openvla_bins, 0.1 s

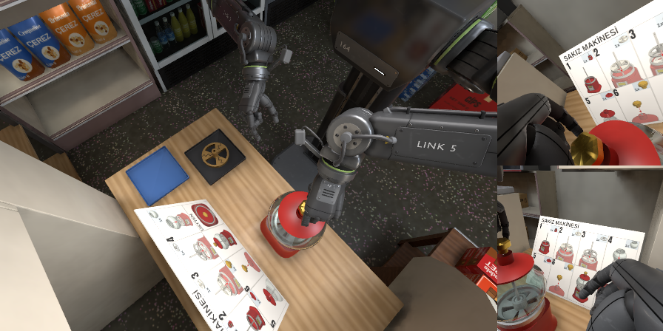R 45 -95 592, 48 70 53, -67 68 -29, 37, tips 12 5 104, 12 74 106, 6 36 62, -9 34 55, -18 32 50. L 128 94 506, 1 38 92, 30 -88 36, 28, tips 13 -11 104, 13 -68 105, 6 -36 61, -8 -34 52, -18 -32 48. Base. Camera 1667, -1 -40 -92

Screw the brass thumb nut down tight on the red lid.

128 128 128 128 128 128 117 128 128 128 128 128 128 128 128 128 128 128 128 128 128 128 128 127 128 128 119 105 91 128 128 128 128 128 128 128 128 128 128 128 128 128 128 129 128 128 128
